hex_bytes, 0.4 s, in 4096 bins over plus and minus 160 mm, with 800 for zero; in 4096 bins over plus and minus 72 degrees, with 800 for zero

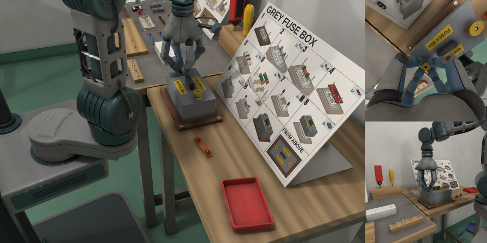R -1 528 864, -1 100 0, -93 -1 -38, 19, tips 0 -19 156, 19 0 156, 0 18 156, -19 0 156. Base. Camera 633, 0 65 76, 100 0 0

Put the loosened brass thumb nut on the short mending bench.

88A7E75F5805808910F9E800800800800800800800800800800800800800800800
